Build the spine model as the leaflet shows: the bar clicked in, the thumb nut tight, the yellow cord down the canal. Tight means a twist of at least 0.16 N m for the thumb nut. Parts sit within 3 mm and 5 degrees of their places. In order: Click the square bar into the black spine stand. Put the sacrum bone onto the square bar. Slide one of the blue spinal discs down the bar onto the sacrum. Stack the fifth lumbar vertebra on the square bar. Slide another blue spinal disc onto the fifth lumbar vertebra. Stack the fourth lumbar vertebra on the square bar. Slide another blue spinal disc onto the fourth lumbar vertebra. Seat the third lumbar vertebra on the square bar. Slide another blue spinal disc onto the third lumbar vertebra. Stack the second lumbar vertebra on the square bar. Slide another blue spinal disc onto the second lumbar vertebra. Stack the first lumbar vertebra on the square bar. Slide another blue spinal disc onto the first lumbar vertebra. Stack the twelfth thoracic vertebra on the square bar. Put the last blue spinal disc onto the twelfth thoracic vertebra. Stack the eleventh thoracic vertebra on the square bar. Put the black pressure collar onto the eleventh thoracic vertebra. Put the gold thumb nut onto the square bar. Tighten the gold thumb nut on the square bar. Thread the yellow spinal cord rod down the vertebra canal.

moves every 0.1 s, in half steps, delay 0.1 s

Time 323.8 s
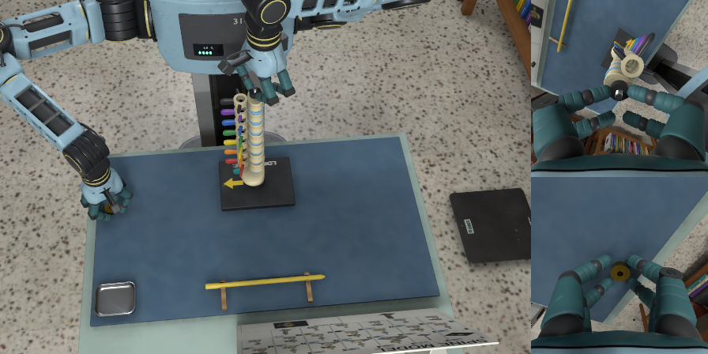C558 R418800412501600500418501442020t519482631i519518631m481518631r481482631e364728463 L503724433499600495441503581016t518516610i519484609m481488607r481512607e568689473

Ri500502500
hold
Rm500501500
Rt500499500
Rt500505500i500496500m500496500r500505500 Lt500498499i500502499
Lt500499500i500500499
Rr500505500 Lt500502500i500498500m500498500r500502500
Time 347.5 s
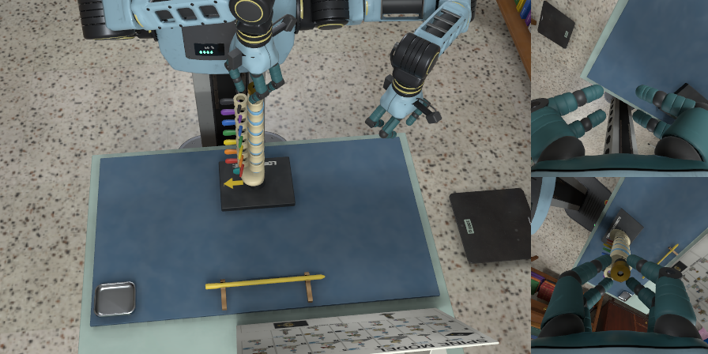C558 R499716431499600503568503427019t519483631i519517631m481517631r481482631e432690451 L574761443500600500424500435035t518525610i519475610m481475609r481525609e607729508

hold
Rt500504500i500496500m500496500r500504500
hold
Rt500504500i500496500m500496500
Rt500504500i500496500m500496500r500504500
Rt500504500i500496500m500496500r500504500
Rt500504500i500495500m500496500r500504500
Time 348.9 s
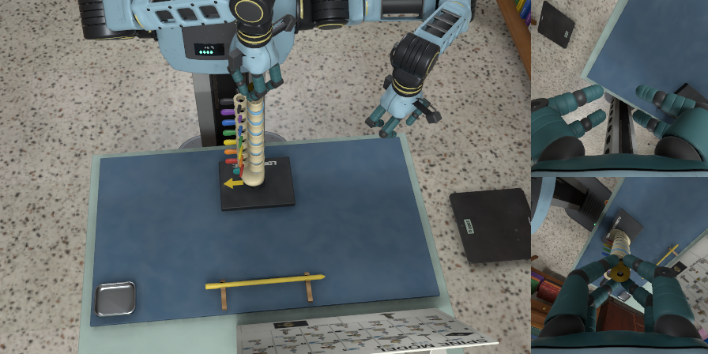C558 R499716431499600503568503427005t519492631i519512631m481509631r481493631e432690451 L574761443500600500424500435035t518525610i519475610m481475609r481525609e607729508

R497500504500534500500t500509496i500487494m500486493r500510494
R497498504500566500500i500489496m500487494r500510495
R496498503498602498500t500505498i500496498m500492496r500506497e492482517
R496498503498628500500t500504499i500495498
R497498504498642500500t500505498i500494497m500491496r500507497
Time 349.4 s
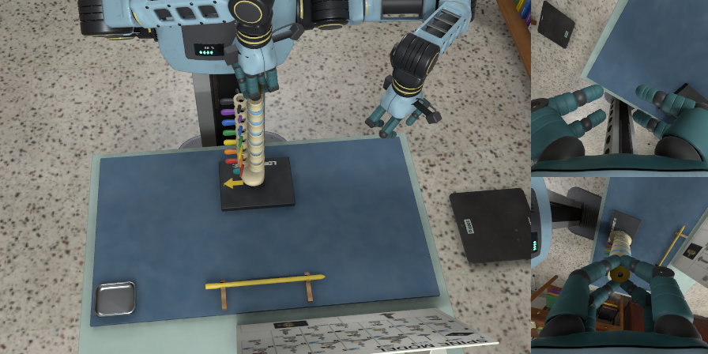C558 R500716431500600503544503410000t519495630i519507629m481506630r481494630e432689452 L574761443500600500424500435035t518525610i519475610m481475609r481525609e607729508

R497498504500646500500i500492497m500489495r500509496e494474527
R497498504500646500500t499506497i500491496r500510495
R497498504500646500500
R497498504498646500500i500491496m500488494e501474534
R497498504498648500500
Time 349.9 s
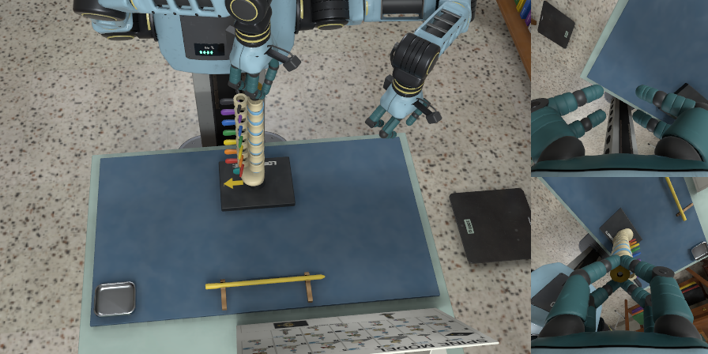C558 R500716431502600501438502421000t519495630i519507629m481507630r481495630e430684457 L574761443500600500424500435035t518525610i519475610m481475609r481525609e607729508

R497498504498648500500t500506497
R497498504500648500500e513478540
R497498504500648500500
R497498504498648500500
R497498504498646500500
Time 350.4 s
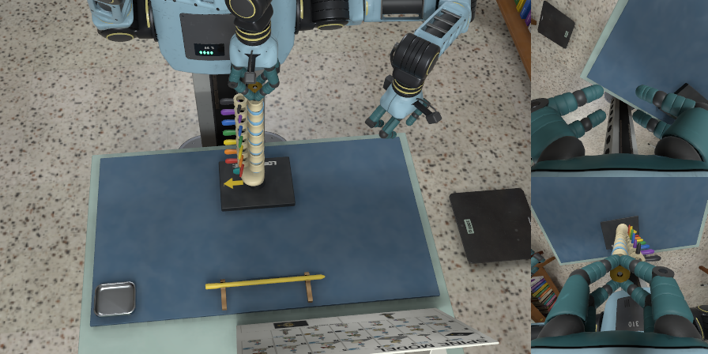C558 R500716431502600499401502513000t519495630i519507629m481506630r481495630e432679465 L574761443500600500424500435035t518525610i519475610m481475609r481525609e607729508

R497498504498646500500e518494518
R498498502500646500500e515500508
R498498502500648500500m500488495e514504498
R498498502500648500500e511506493
R498498502500648502500
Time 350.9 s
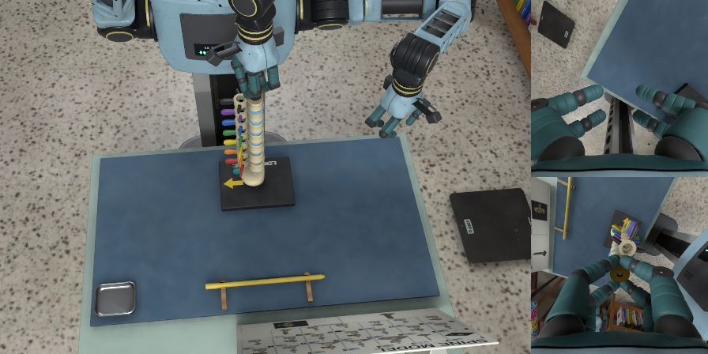C558 R500716431499600497461502592000t519495630i519507629m481506630r481495630e434677469 L574761443500600500424500435035t518525610i519475610m481475609r481525609e607729508

R498498502500646500500e512504498
R498498502500646500500e511504495
R496498501500648500500e505506491
R496500501500648500500e507504493
R496498503500648500500e507504495
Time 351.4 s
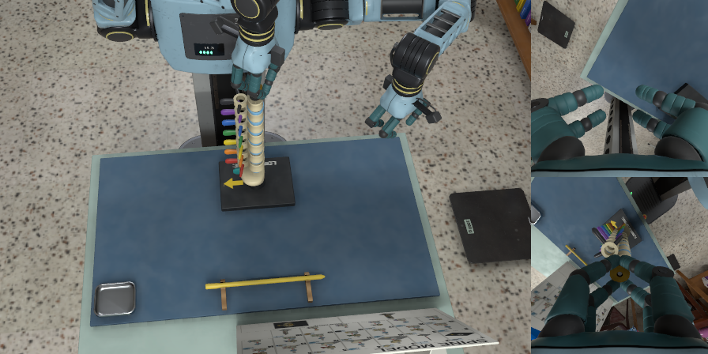C558 R500716431497600499559502580000t519495630i519507629m481506631r481495630e436678469 L574761443500600500424500435035t518525610i519475610m481475609r481525609e607729508

R496498503500634500500
R496498503500612500500
R496498501500580500500
R497498504500546500500
hold
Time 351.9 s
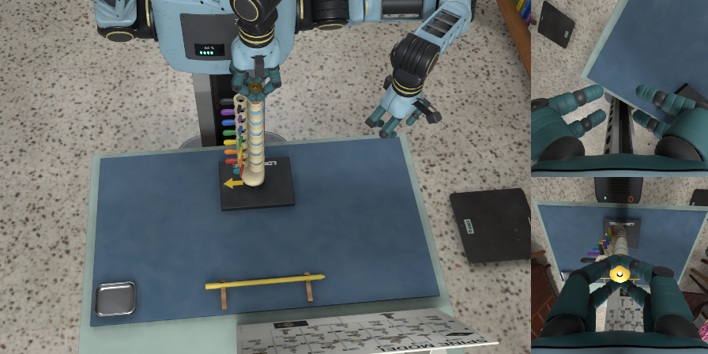C558 R500716431497600502599502512000t519495630i519507629m481506631r481495630e437678470 L574761443500600500424500435035t518525610i519475610m481475609r481525609e607729508

hold
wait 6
Rt500505498i500493497m500490495r500508496
Rt500498500i500500499m500498498r500500499
Rt500491501i500507501m500508500r500492501
Rt499489501i500510501m500511500r500489501
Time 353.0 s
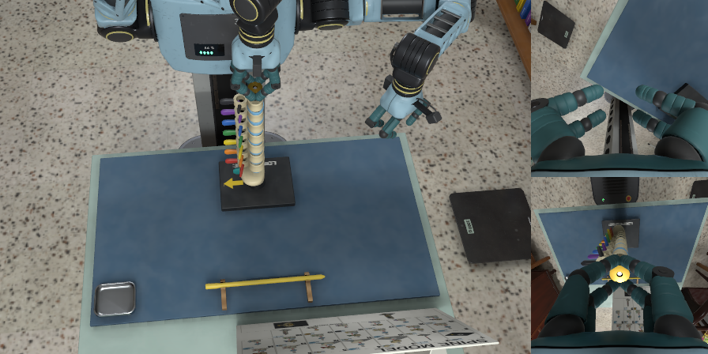C558 R500716431498600502600502507000t519493630i519507629m481507630r481493630e438678470 L574761443500600500424500435035t518525610i519475610m481475609r481525609e607729508

Rt499490501i500511502m500511501r500490501
Ri500507501r500492501
Rt500498500i500503501m500503501r500497501
Rr500499500
R498498502500488500500i500499500
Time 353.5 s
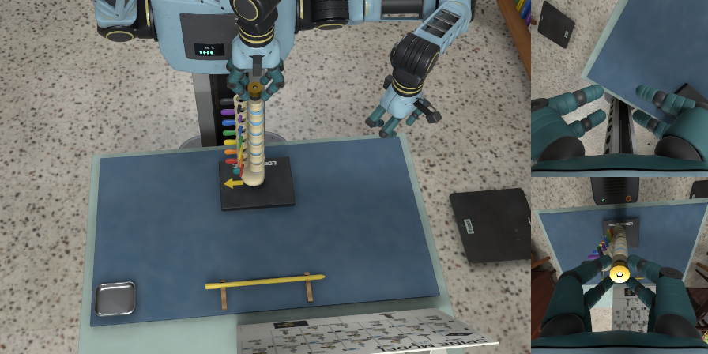C558 R500716431498600502600502507019t518482631i519518631m481517631r481483631e438678470 L574761443500600500424500435035t518525610i519475610m481475609r481525609e607729508

R497498504500466500500i500499500m500499500
R497498504500432500500
R497500504500398500500
R498500502500372500500
R498500502500358500500
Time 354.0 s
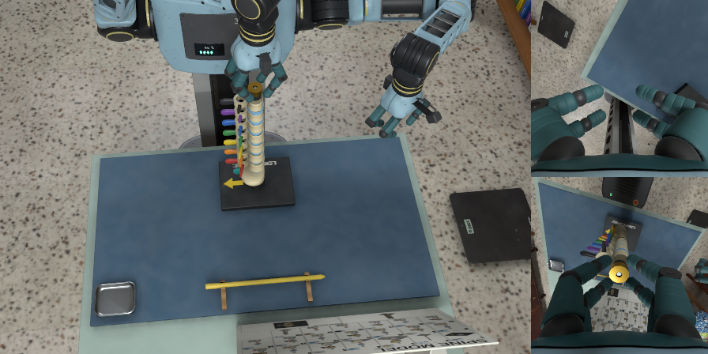C558 R500716431497600501589502545018t518483631i519517631m481517631r481483631e437679468 L574761443500600500424500435035t518525610i519475610m481475609r481525609e607729508

R498500502500354500500
R497500504500354500500
R497498504500354498500
R497498504500354500500e488516472
R497498504500352500500
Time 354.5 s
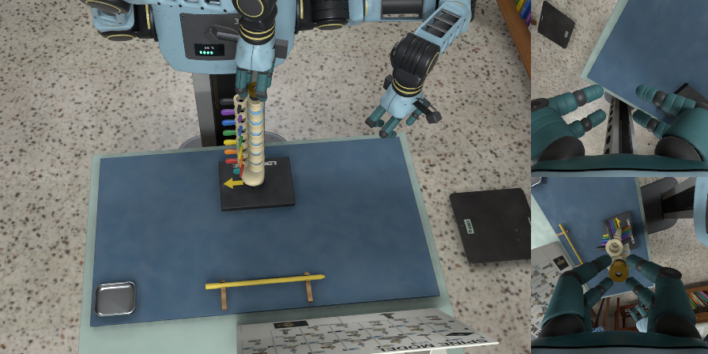C558 R500716431498600498508502600018t518483631i519517631m481517631r481483631e433682461 L574761443500600500424500435035t518525610i519475610m481475609r481525609e607729508

R497500504500352500500
R497500504502354500500
R496500501500354500500
R496500501500354500500e495522473
R496500503500352498500
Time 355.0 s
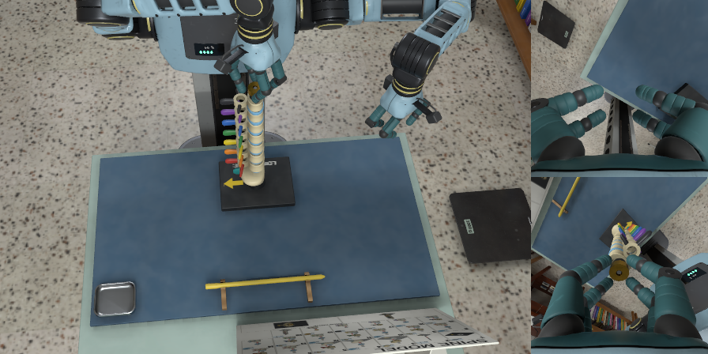C558 R500716431500600497418502558018t518483631i519517631m481517631r481483631e431686455 L574761443500600500424500435035t518525610i519475610m481475609r481525609e607729508

R496498503500352500500
R496498503500354498500e500516484
R496500501500354500500
R496500501500354500500e503504496
R496500501500352500500e504504497
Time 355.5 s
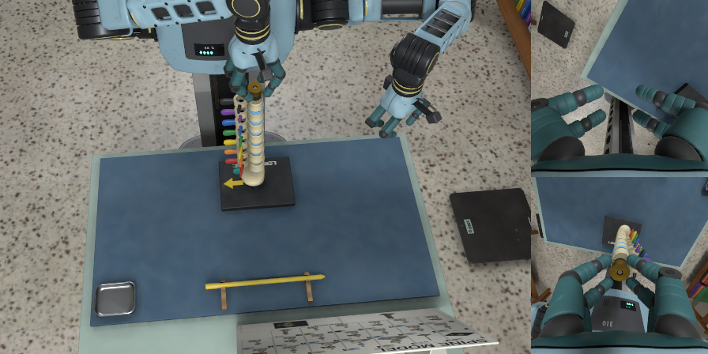C558 R500716431502600499409502459018t518483631i519517631m481517631r481483631e430690451 L574761443500600500424500435035t518525610i519475610m481475609r481525609e607729508

R498498502500352500500e506498503
R498498502502352500500e508500501
R498500502502354500500e510500501
R498500500502354500500e510502501
R496500499500354498500e508498503
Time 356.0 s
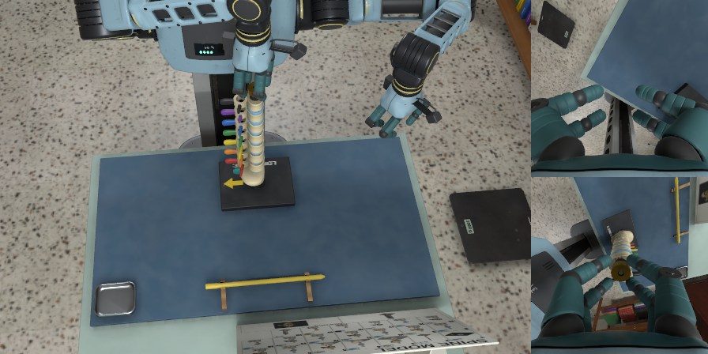C558 R500716431501600502489502401018t518483631i519517631m481517631r481483631e431690451 L574761443500600500424500435035t518525610i519475610m481475609r481525609e607729508

R496498501500364498500e507496507
R497498504500386498500
R497500504500420500500
R498500502500456500500
hold
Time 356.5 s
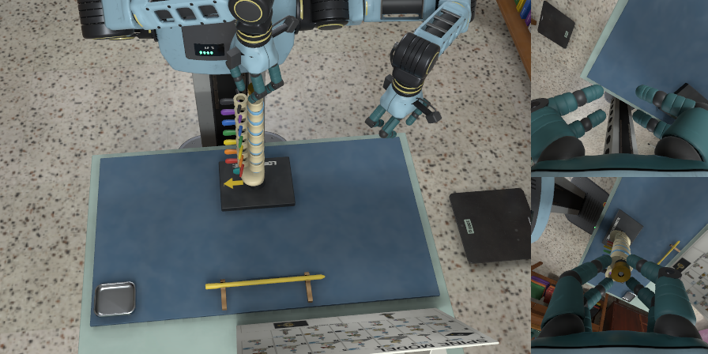C558 R499716431500600503565502424018t518483631i519517631m481517631r481483631e432690451 L574761443500600500424500435035t518525610i519475610m481475609r481525609e607729508

hold
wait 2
Rt500505500i500495500m500494500r500504500
hold
Rt500505500i500495500m500494500r500504500
Rt500505500i500495500m500494500r500504500
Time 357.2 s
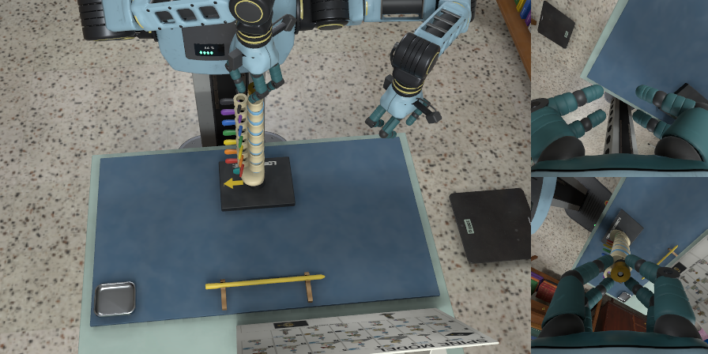C558 R499716431500600503568503427012t518486631i519514631m481514631r481485631e432691451 L574761443500600500424500435035t518525610i519475610m481475609r481525609e607729508

Rt500505500i500495500m500494500r500504500
Rt500505500i500495500m500494500r500504500
Rt500505500i500494500m500499499r500504500
Rt500504500i500494500r500504500
Rt500499500r500505500
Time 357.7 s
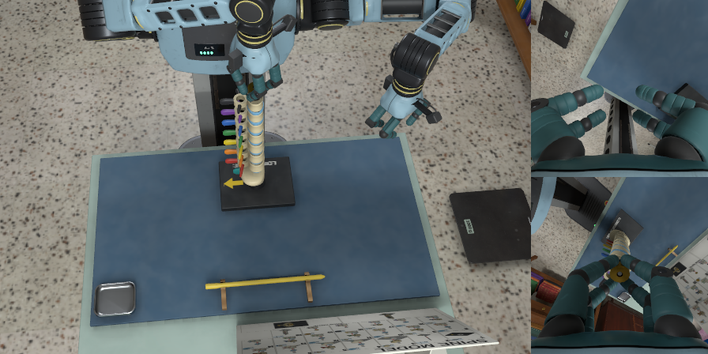C558 R500716431500600503568503427000t518492631i519509632m481509632r481490631e432691451 L574761443500600500424500435035t518525610i519475610m481475609r481525609e607729508

Rt500499499r500505500
R498500502500512500500t500504498i500494497m500494498r500503498
R498500502500534500500t500508497i500490495m500490496r500507496
R497498504500568500500t500511496i500485492m500485494r500511494
R496498503500602500500r500512494e494480517
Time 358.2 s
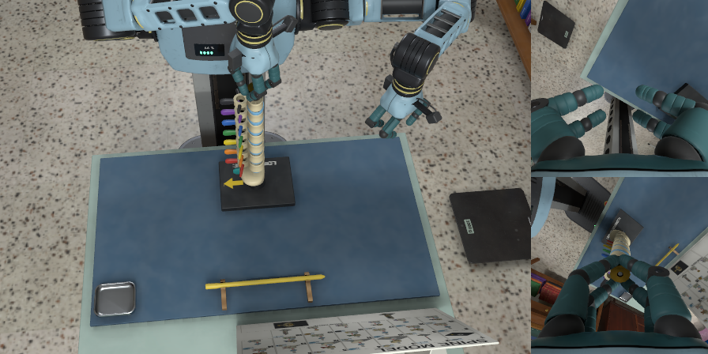C558 R500716431500600503566503425000t518493631i519506632m481509631r481493631e432691451 L574761443500600500424500435035t518525610i519475610m481475609r481525609e607729508

R495498505498628500500r500510495
R497498506498640500500m500488494
R497498506498646500500
R497498504500646500500e498474530
R497498504500648500500
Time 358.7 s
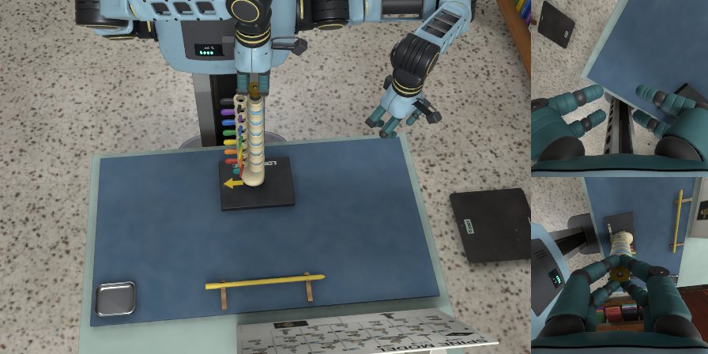C558 R500716431502600502486502401000t519494631i519506632m481507631r481495630e430686455 L574761443500600500424500435035t518525610i519475610m481475609r481525609e607729508

R497498506500648500500
R497498506500648500500e507474537
R497498506500646500500
R497498506500646500500
R497498504498646502500e519478541
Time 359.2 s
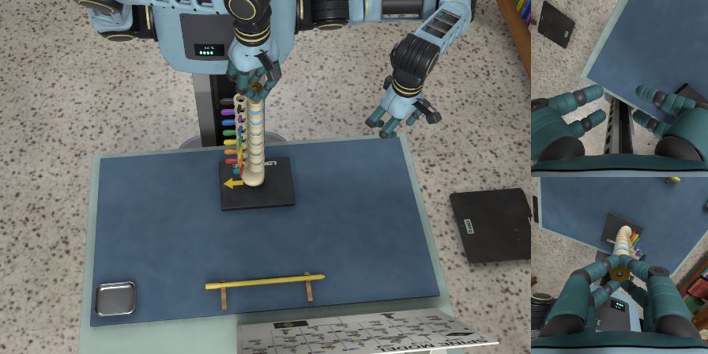C558 R500716431503600500407502462000t519494631i519506632m481507631r481495630e430681462 L574761443500600500424500435035t518525610i519475610m481475609r481525609e607729508

R497498504498648502500
R497498504498648502500e520488529
R497498504500648500500
R497498504500646500500e515500508
R497498504500646500500e514502502
